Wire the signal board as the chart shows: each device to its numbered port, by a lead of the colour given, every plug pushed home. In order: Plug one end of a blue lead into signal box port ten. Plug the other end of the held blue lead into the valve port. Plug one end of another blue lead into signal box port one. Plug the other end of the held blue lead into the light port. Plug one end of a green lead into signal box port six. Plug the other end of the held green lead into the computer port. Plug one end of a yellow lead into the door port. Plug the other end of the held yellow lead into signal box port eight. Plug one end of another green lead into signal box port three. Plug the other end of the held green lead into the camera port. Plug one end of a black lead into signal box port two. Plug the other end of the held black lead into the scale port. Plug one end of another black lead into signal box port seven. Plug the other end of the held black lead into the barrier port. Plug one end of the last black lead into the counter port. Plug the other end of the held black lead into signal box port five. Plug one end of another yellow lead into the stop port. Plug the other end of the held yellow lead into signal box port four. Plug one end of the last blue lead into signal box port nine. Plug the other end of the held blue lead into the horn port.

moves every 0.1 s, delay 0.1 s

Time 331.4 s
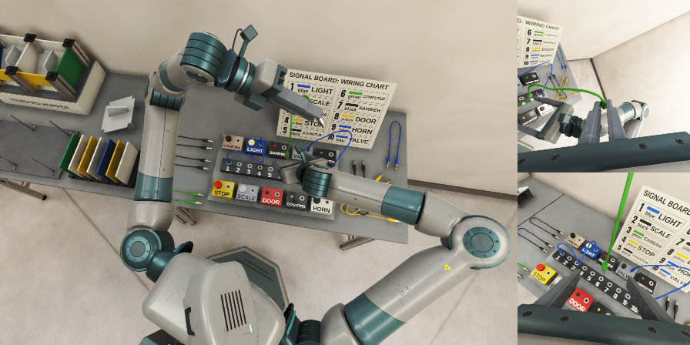C570 R521724349484582555596501527100e603650270 L527638338585551486546415473012e428671376

R493487538500500499460
R501492524501500500460
R509496512501500500460e501503501
R515498505501500500476e507504495
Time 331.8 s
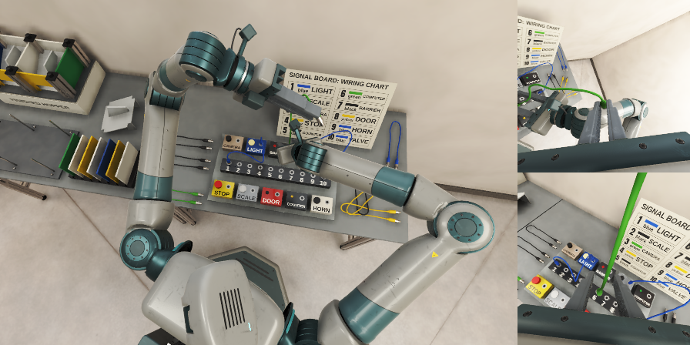C570 R519721361485582555596500527028e597649277 L527638339585550486546415473012e428671377

R517500500501500500500e510504492
R517502496e512506490
R511509490e511508492
R505515487e508509496
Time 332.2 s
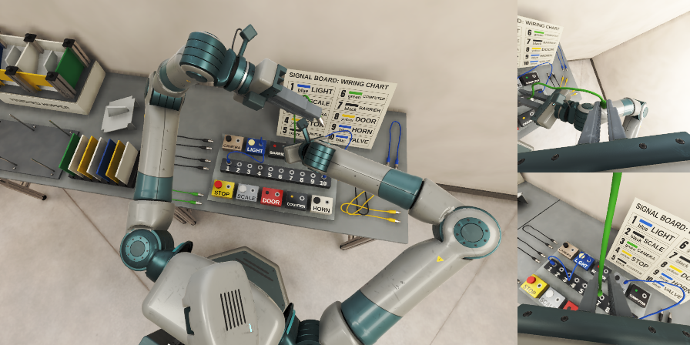C570 R524721362485582555596500527018e600649274 L527638338585551486546415473012e428671377

R497517487
R492515490
R489511492
R488508494
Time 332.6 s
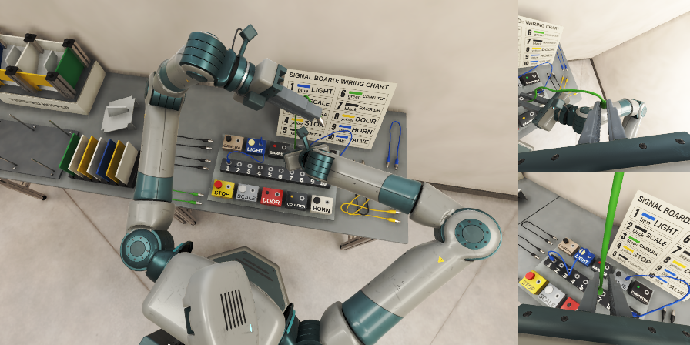C570 R523726358485582556596500527018e602652274 L527638338585551486546415473012e428671376

R490505495
R494502497
hold
R499499499500500500482
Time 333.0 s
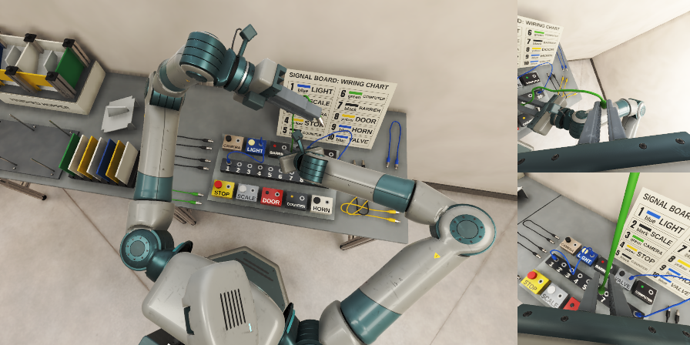C570 R521728357485582555596500527018e600652276 L527638338585551486546415473012e428671377

hold
hold
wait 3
R503501500 L499508499503501501500
R507503502 L498518500506502501500
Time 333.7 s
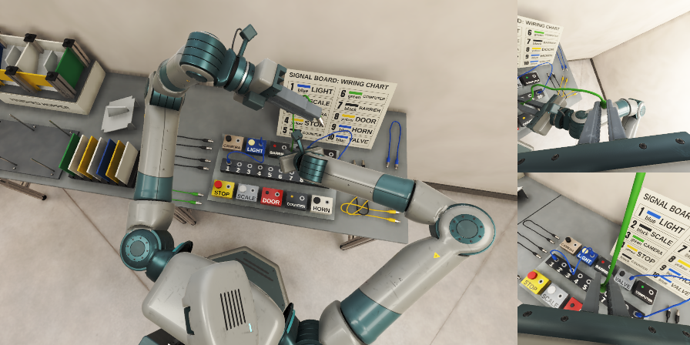C570 R520728357485582555596500527012e600652276 L527638338585551486546415473012e428671377

R513506505 L496531502511504503500
R518508508 L495541504515505504500
R522510510500501500500 L493549504518507506500
R524511511 L493555504520508507500
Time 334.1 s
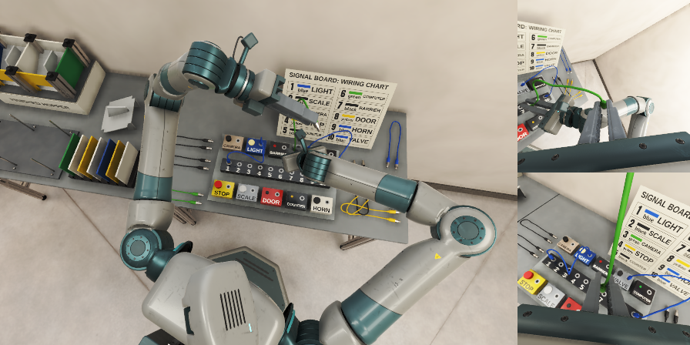C570 R524730359485582555596500527012e602654275 L526646339584554488547419464012e426675377

R525511511 L492557504522509508500
R526511509 L492558504522509508500
R527511505 L492558504522510509500
R528511500e514511487 L492558505521510509500
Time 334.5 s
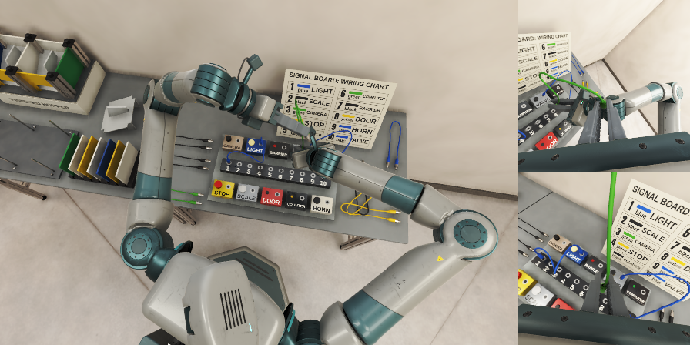C570 R532734363485582555596500526012e606659273 L524665341578562494548434442012e422683379

R527510495500501500500e514508485 L493559504521511509500
R525507491 L494559504520511509500
R520505490 L495559503520511510500
R514503491 L496558502519511510500
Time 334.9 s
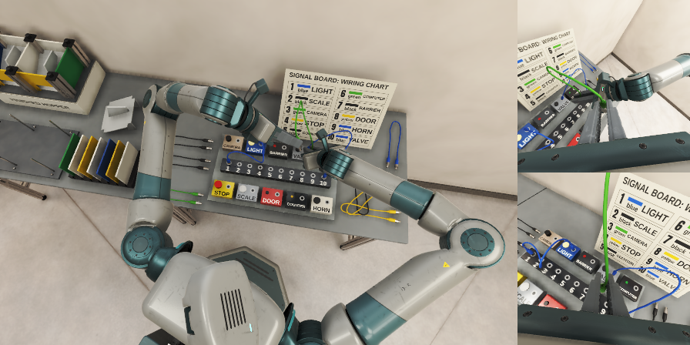C570 R541737363485582555597500526012e610661268 L522684343572570501545454423012e420690379

R508502494 L499558500519512511500
L501558499519513511500
L506558496518513511500
L510557493517513511500
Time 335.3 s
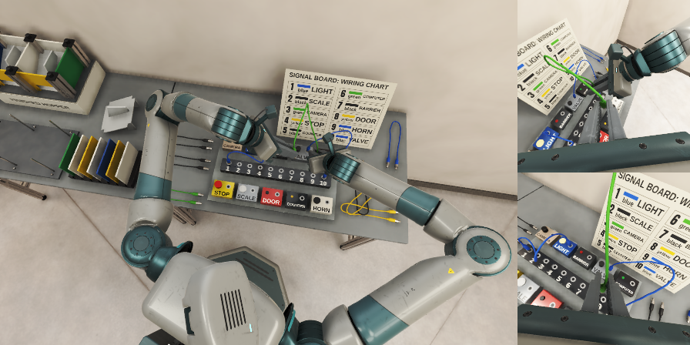C570 R544738361485582555597500526012e613662265 L521703344564576508538477410012e420697379

L515555490514511509500
L519552487511508507500
L518545488507505505500
L514535489
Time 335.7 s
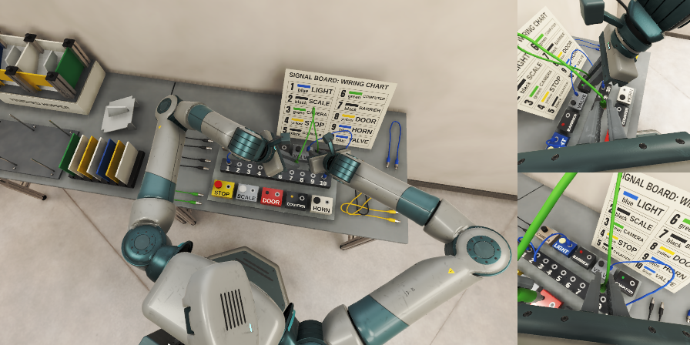C570 R544738360485582555597500526012e613662265 L526722342557581513527496404012e427704378

L508521493
hold
L501503498
hold
